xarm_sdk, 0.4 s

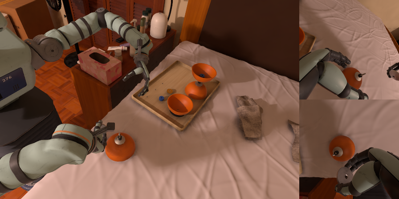R 585 76 195, -50 79 -35, 30 -22 -93, 37, tips 13 14 105, 18 63 105, 4 63 106. L 556 292 206, -10 -96 -26, -88 -3 48, 70, tips 13 2 105, 18 -80 105, 3 -81 105. Base. Camera 837 -127 687, -29 61 -74, 85 52 9
right.set_servo_cartesian([584.6, 76.0, 194.8, -110.8, -7.3, 35.4])
right.set_gripper_position(386)
right.move_thumb(12.7, 13.9, 104.9)
right.move_index(17.9, 62.7, 105.4)
right.move_middle(3.5, 63.4, 105.6)
left.set_servo_cartesian([555.7, 291.6, 206.5, 118.1, -56.9, -30.3])
left.set_gripper_position(741)
left.move_thumb(12.7, 2.3, 104.7)
left.move_index(18.0, -80.2, 105.4)
left.move_middle(3.3, -80.8, 105.4)
base.move(0.0, 0.0, 0.0)

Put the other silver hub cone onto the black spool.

right.set_servo_cartesian([588.3, 84.0, 190.2, -122.4, -11.9, 46.1])
right.set_gripper_position(230)
right.move_thumb(12.9, 19.5, 104.4)
right.move_index(17.6, 58.5, 104.3)
right.move_middle(3.7, 60.1, 104.2)
left.set_servo_cartesian([555.9, 291.7, 205.7, 118.1, -56.9, -30.3])
left.set_gripper_position(742)
left.move_thumb(12.8, 1.6, 104.7)
left.move_index(17.9, -80.4, 105.4)
left.move_middle(3.3, -81.0, 105.4)
